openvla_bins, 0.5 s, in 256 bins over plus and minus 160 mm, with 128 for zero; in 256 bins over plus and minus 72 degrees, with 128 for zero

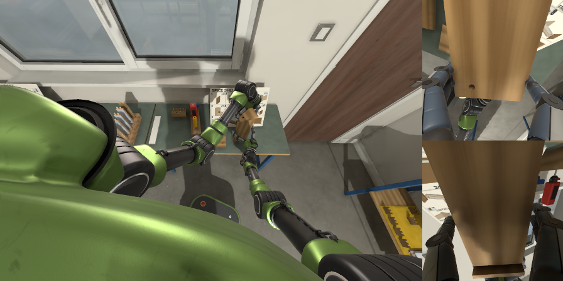R 220 -73 973, -33 -84 43, -94 29 -16, 126, tips 0 -75 146, 12 74 147, -12 74 147. L 217 -159 855, -2 42 91, 95 -28 16, 113, tips 0 62 146, 12 -68 146, -12 -68 146. Base. Camera 955, 0 -47 -88

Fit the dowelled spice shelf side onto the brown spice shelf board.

128 127 129 128 128 128 255 128 128 128 128 128 128 128 128 128 128 128 128 128 128 128 199 128 128 128 128 128 128 128 128 128 128 128 128
